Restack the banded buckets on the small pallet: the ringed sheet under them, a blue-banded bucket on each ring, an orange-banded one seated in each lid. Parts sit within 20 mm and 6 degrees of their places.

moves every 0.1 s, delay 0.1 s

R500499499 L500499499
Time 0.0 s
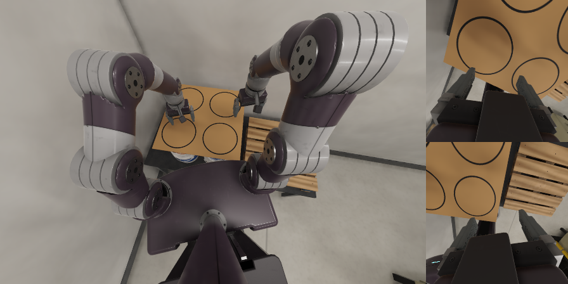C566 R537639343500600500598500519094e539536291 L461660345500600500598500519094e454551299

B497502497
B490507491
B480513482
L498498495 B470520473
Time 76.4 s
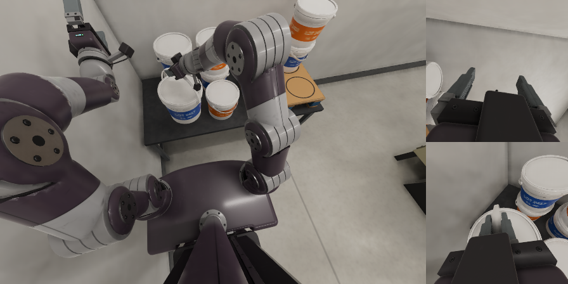C566 R452617385431557545555500584021e519546310 L412559369472475593514403478094e446537259

R532464487
R538471489
R543477492
R548483497
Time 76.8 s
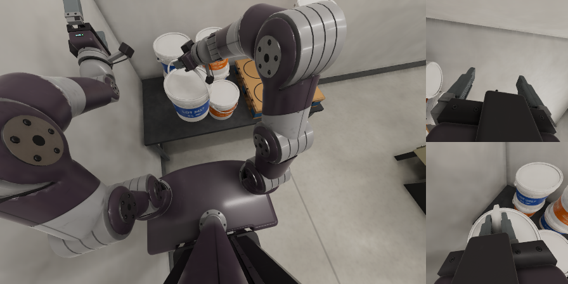C566 R466604379431557545554500584021e528538299 L412559369472475593514403478094e446537260

R550488502
R552493505
R551497507
R550501509
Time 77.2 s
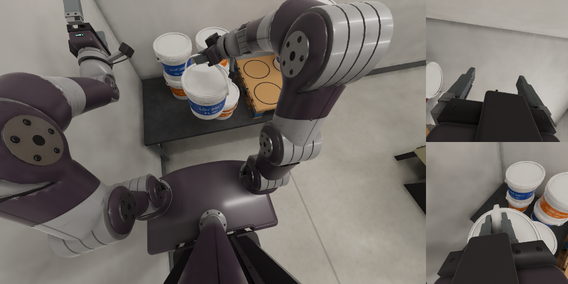C566 R487599380431557544554500584021e536535294 L412559369472475593514403478094e445537260

R549504511
R548507512
R547508514
R544509514
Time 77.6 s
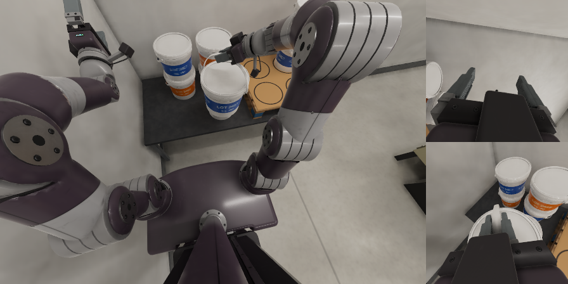C566 R507602385431557544554500584021e542536298 L412559369472475593514403478094e445537260

R539508512
R523505506
R508501502
hold
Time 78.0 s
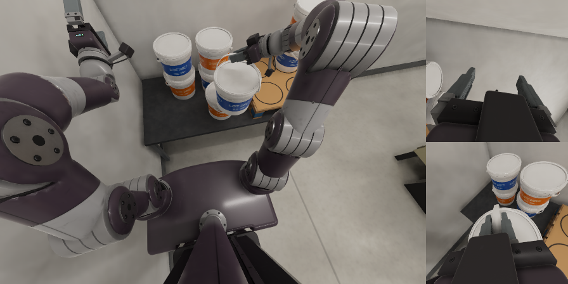C566 R520605389431557544554500584021e547539304 L412559369472475593514403478094e445537259

R500498499
hold
B502495500
B506486500
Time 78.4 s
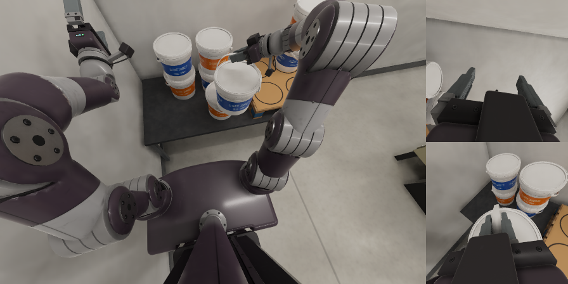C566 R520605389431557544554500584021e547539304 L412559369472475593514403478094e445537259

B510476500
B513467500
B517458499
B520450499
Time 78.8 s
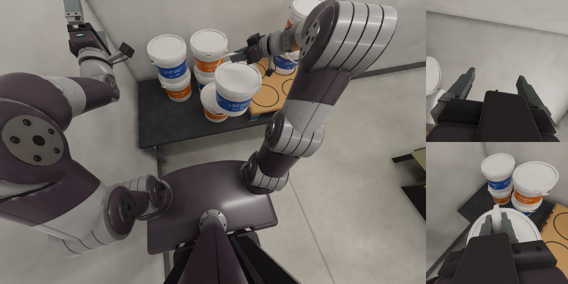C566 R521605390431557545554500584021e546539303 L412559369472475593514403478094e444537258

B522445500
B524440500
B526438499
B526436499
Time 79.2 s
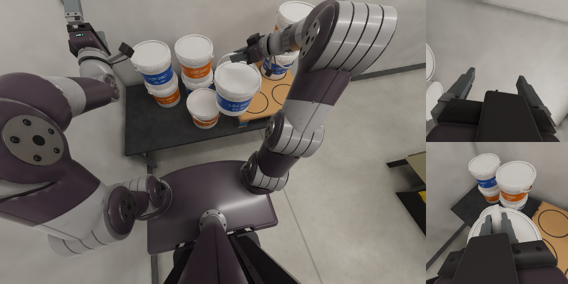C566 R521605390431557545554500584021e544539302 L412559369472475593514403478094e443537258

B526436499
B524439500
B523443500
B521447500
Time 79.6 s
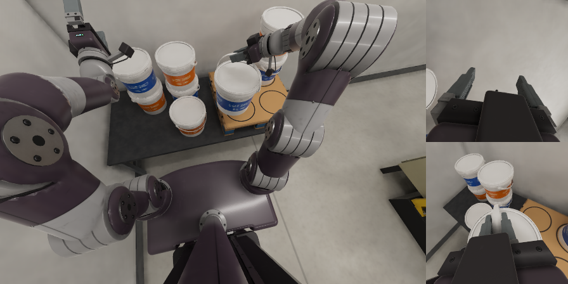C566 R520605389431557544554500584021e544539302 L412559369472475593514403478094e442537257

B519454499
B515463499
B512472500
B508481500
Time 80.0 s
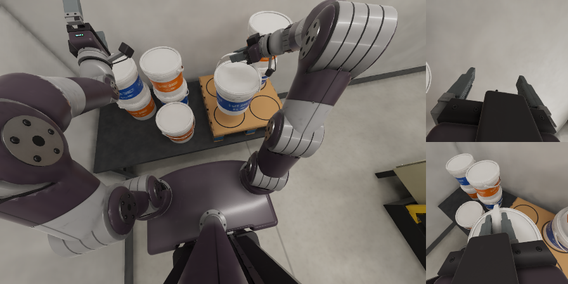C567 R520605389431557544554500584021e545539302 L412559369472475593514403478094e443537258

B504491500
hold
hold
hold
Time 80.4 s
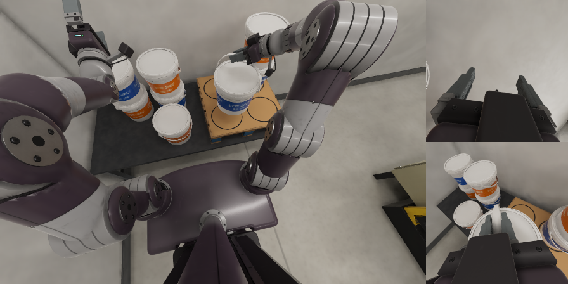C566 R520605389431557544554500584021e547539304 L412559369472475593514403478094e445537259

hold
hold
hold
R510502500
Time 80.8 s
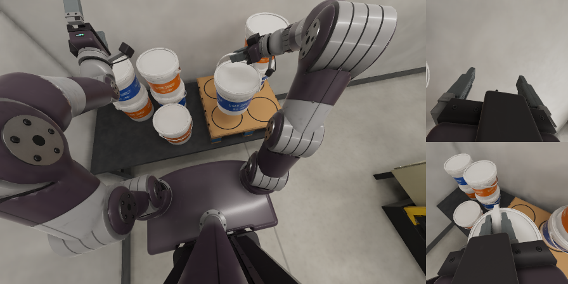C566 R520605389431557544554500584021e547539304 L412559369472475593514403478094e445537259

R522506502
R534511504
R541514506
R544516508
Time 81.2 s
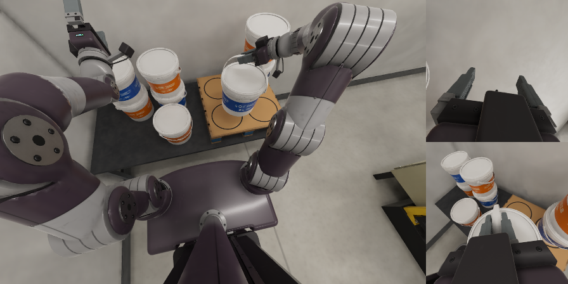C566 R531609391431557544554500584021e551541307 L412559369472475593514403478094e445537259

R545517509
R546517509
R546518509
R546519509
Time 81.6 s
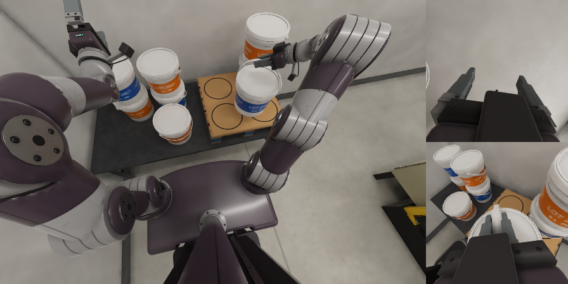C566 R551616395431557544554500584021e562548315 L412559369472475593514403478094e445537259

R545519510
R540517509
R534516508
R526514506
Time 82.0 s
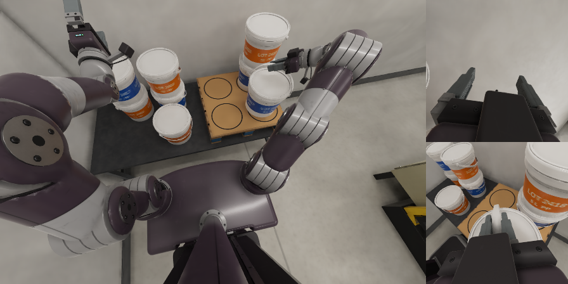C566 R569625399431557544554500584021e573559322 L412559369472475593514403478094e445537259

R518512504
R508506501
hold
R499498499
